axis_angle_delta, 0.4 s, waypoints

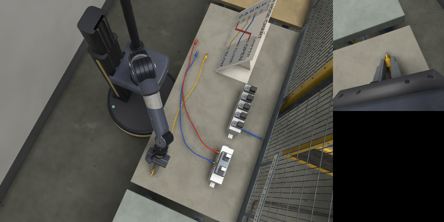R 366 -494 866, -1 -64 -77, -100 0 1, 14. Base. Camera 502 -540 2292, -14 24 -96, 91 41 -3

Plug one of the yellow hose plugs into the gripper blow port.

position: 0.1 0.0 1.3; rotation: 0.03 -0.43 0.90 0.4; gripper: 0.0
base: 0.0 0.0 0.0
